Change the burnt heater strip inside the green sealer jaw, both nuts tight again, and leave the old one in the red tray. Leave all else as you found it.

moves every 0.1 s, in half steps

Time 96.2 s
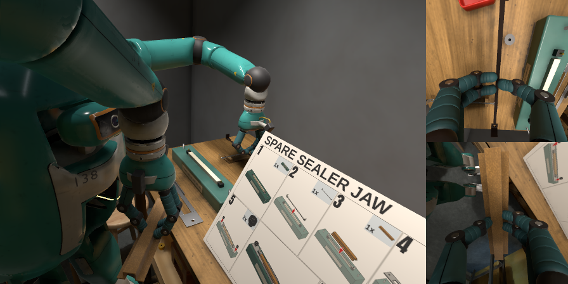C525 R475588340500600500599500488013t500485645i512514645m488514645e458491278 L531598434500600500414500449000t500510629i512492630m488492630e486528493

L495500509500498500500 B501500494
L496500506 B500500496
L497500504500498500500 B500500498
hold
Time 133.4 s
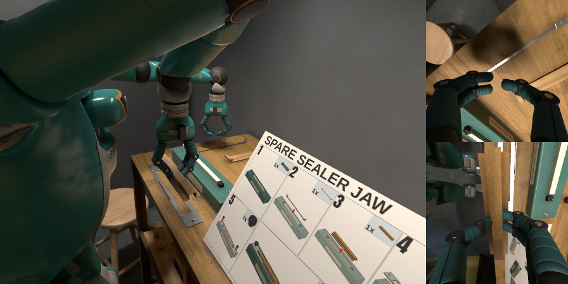C525 R480588387500600500587500550013t500485645i512514645m488514645e503491327 L506608493500600500597500476012t500515629i512486631m488486631e432550504

L528504520500588500500
L530504521500584500500
L528508520500580500500
L519518515500562500500
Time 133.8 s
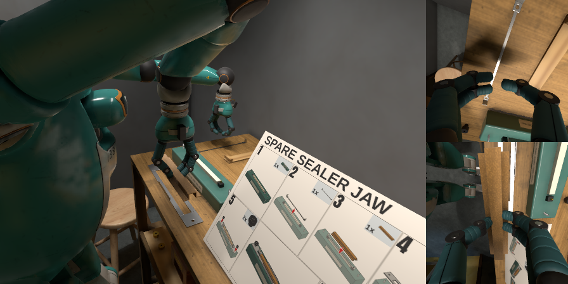C525 R480588387500600500587500550013t500485645i512514645m488514645e503491327 L512610497500600500565500424012t500515629i512486631m488486631e438548500

L512526510501540497500
L507524505501520497500
L503520501
L500512500
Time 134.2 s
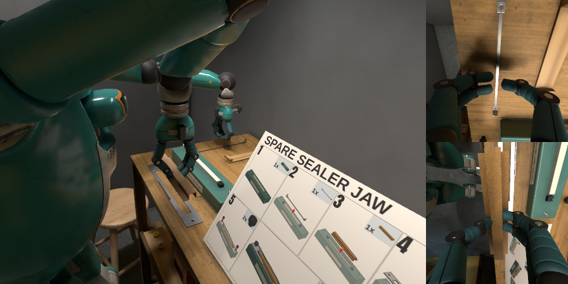C525 R480588387500600500587500550013t500485645i512514645m488514645e503491327 L514614499501600500549500413012t500515629i512486631m488486631e439550499

L500504500500500500500
hold
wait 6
L498502501
hold
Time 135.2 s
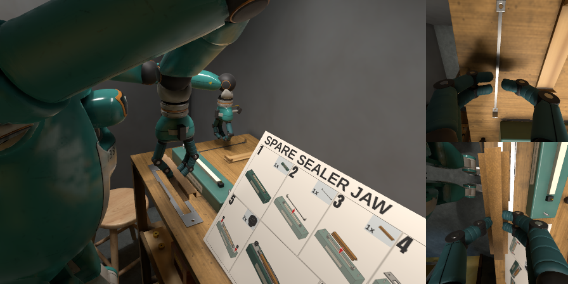C525 R480588387500600500587500550013t500485645i512514645m488514645e503491327 L514615499501600500549500413012t500515629i512486631m488486631e439550499

hold
hold
L500510500
L500520500
L499530498
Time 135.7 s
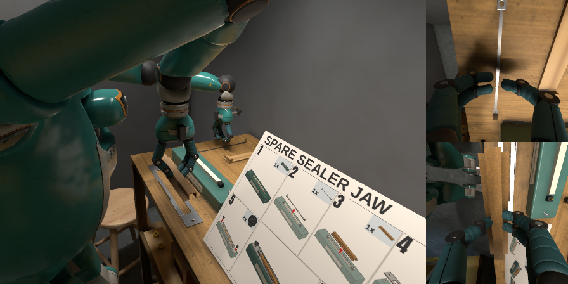C525 R480588387500600500587500550013t500485645i512514645m488514645e503491327 L514617499500600500549500413012t500515629i512486631m488486631e439551499

L501532497
L499528498
L500520500
L501514502
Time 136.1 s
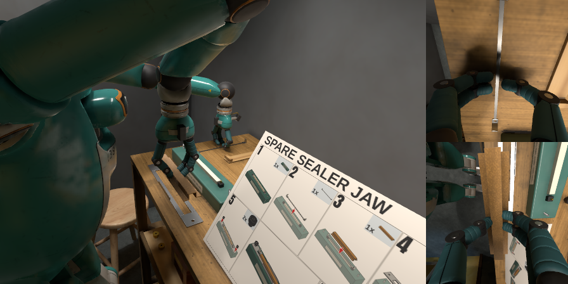C525 R480588387500600500587500550013t500485645i512514645m488514645e503491327 L514623498500600500549500413012t500515629i512486631m488486631e439554497

L500510500
hold
L500502500
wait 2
Lt500496500i500504500m500504500
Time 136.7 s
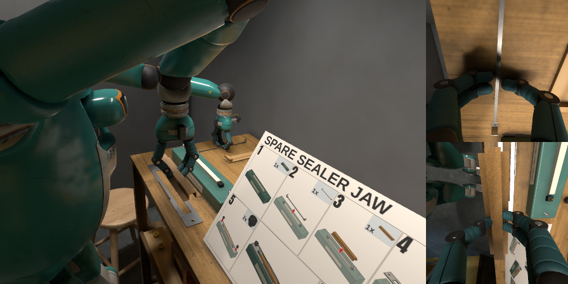C525 R480588387500600500587500550013t500485645i512514645m488514645e503491327 L514625498500600500549500413012t500515629i512486631m488486631e440555497

Li500505500m500505500
L500502500t500496500i500505500m500505500
Lt500496500i500505500m500505500
Li500505500m500505500
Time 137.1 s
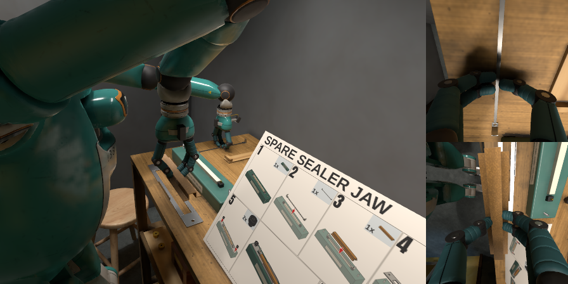C525 R480588387500600500587500550013t500485645i512514645m488514645e503491327 L514625498501600500549500413002t500511629i512491630m488491630e440555497

Lt500496500i500505500m500505500
Lt500501500i500501500m500500499
Lt500498498i500502498m500501498
Lt500496496i500503497m500503497
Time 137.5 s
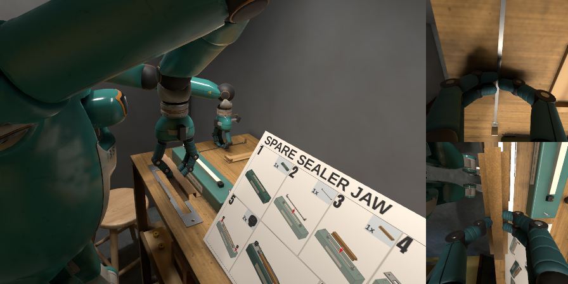C525 R480588387500600500587500550013t500485645i512514645m488514645e503491327 L514625498501600500549500413001t500510629i512493631m488493630e440555497

hold
L500500500t500495497i500504498
L500496500
L500490500
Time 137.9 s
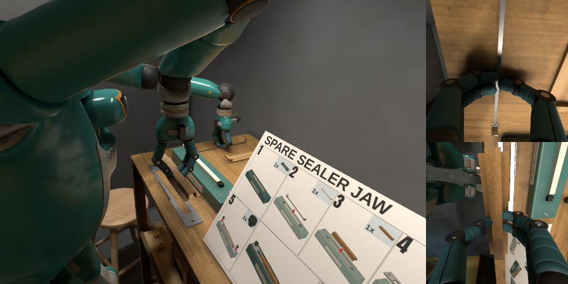C525 R480588387500600500587500550013t500485645i512514645m488514645e503491327 L514624498500600500549500413000t500510629i512493630m488493630e440555497

L500484500
L498480501
L498480501
L499478498
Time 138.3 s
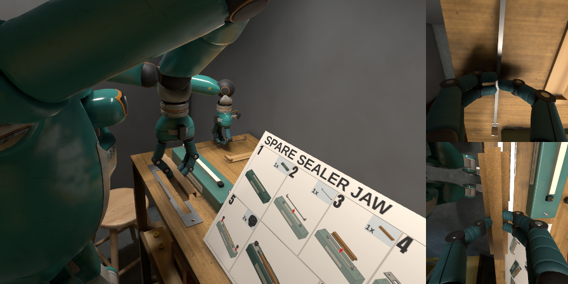C525 R480588387500600500587500550013t500485645i512514645m488514645e503491327 L513621499501600500549500413000t500510629i512493630m488493630e439553498

L502478499
L501478502
L500486500
L500496500
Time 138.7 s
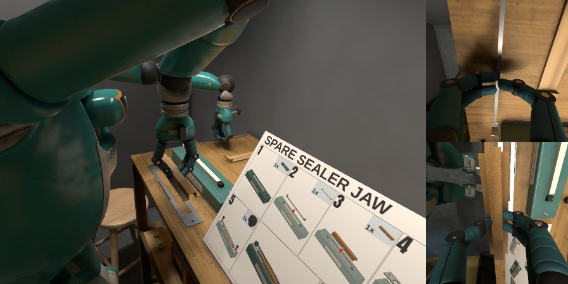C525 R480588387500600500587500550013t500485645i512514645m488514645e503491327 L513616499501600500549500413000t500510629i512493630m488493630e439551499

hold
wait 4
L500492496
L499480494
L497464488e495492504
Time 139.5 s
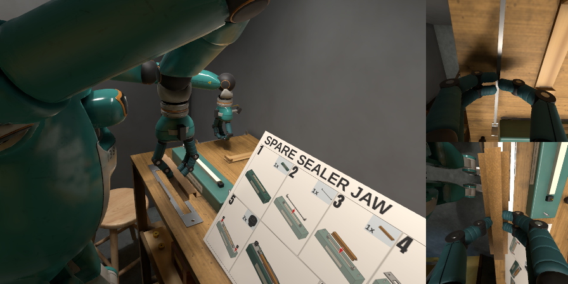C525 R480588387500600500587500550013t500485645i512514645m488514645e503491327 L514615498501600500549500413000t500510629i512493630m488493630e439550499

L496452482
L495446476500506500500
L491446469500514500500
L489458454501526502500
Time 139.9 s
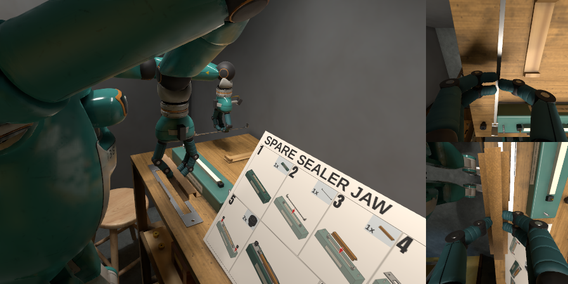C525 R480588387500600500587500550013t500485645i512514645m488514645e503491327 L512602491501600500542500409000t500510629i512493630m488493630e437546501

L487474442501536502500
L485490434498546501500
L481498429498552501500
L477502426500554500500
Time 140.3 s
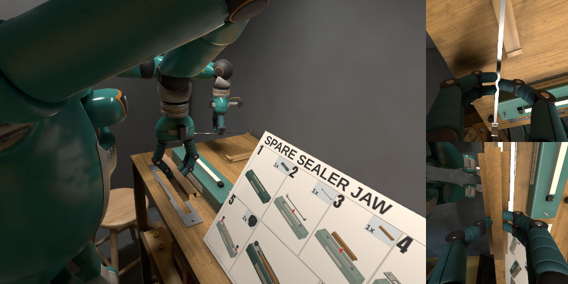C525 R480588387500600500587500550013t500485645i512514645m488514645e503491327 L508600477501600500508500400000t500510629i512493630m488493630e437545501

L477500425500554500500
L479498426498554501500
L481498425499556503500
L481500425501556502500
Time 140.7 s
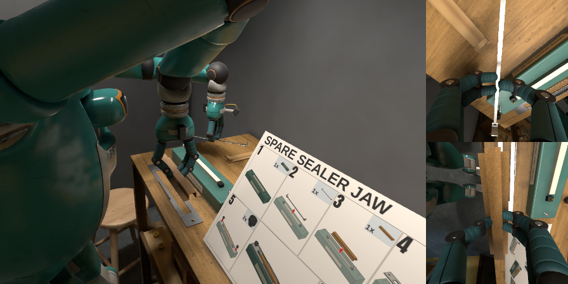C525 R480588387500600500587500550013t500485645i512514645m488514645e503491327 L503600460500600501467501406000t500510629i512493630m488493630e439546500

L483498424500554500500
L484498426498554501500
L483500428498554501500
L486502429500552500500m500503499
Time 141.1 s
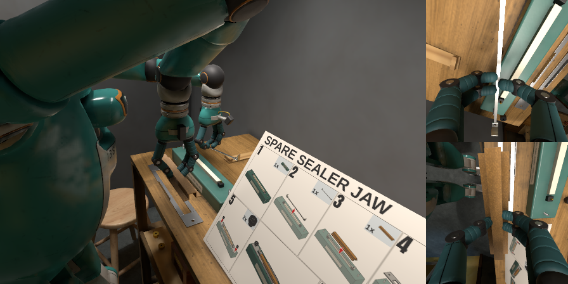C525 R480588387500600500587500550013t500485645i512514645m488514645e503491327 L500600446500600500436500423000t500510629i512493630m488493630e444547496

L487502433500550500500
L487508442498542501500
L490512456498532501500
L491516473500520500500
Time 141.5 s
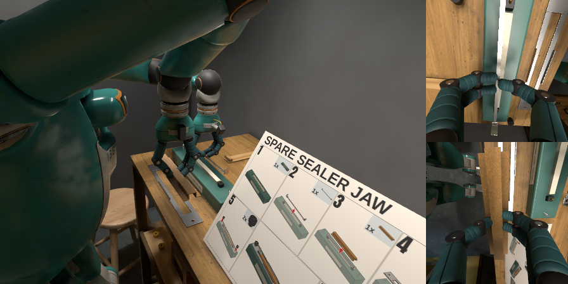C525 R480588387500600500587500550013t500485645i512514645m488514645e503491327 L497602433500600500414500449000t500510629i512493631m488493630e449548491

L496518487
L498516496500502500500
L500510500
hold
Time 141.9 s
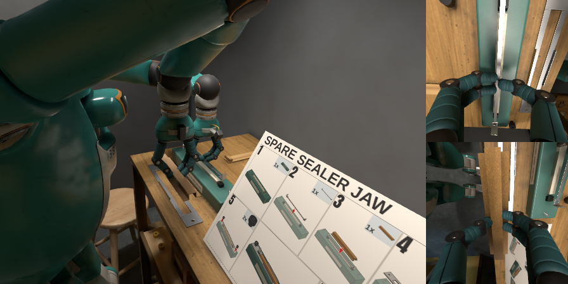C525 R480588387500600500587500550013t500485645i512514645m488514645e503491327 L497605432500600500413500451000t500510629i512493631m488493630e449550490

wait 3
Rt500535478
hold
hold
L496504502500502500500
L493506504
L493510504500502500500
